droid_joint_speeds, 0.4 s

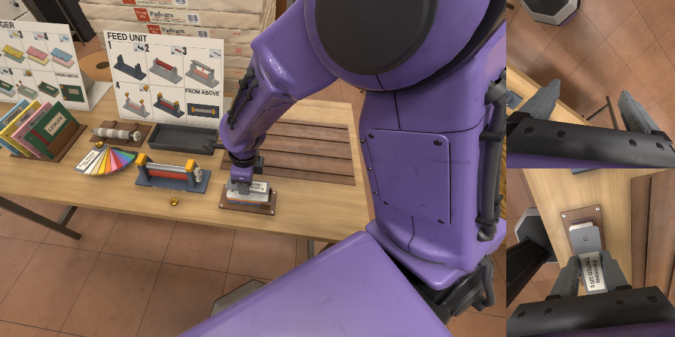R joints 157 -13 13 126 21 -33 140, 395 -152 89, 1 0 -100, 81 -58 1, 39. L joints 170 -10 -36 119 36 -70 -24, 371 416 253, 0 0 -100, 0 100 0, 94. Torso joints 718. Base. Head -27 56. Camera 113 -32 617, 50 -25 -83, -45 -89 0

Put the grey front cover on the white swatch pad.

[-0.07, -0.03, 0.02, 0.01, 0.00, 0.10, -0.03, 0.64, 0.00, 0.00, 0.00, 0.00, 0.00, 0.00, 0.00, 0.00, 0.000, 0.000, 0.000, 0.000, 0.00, 0.00]
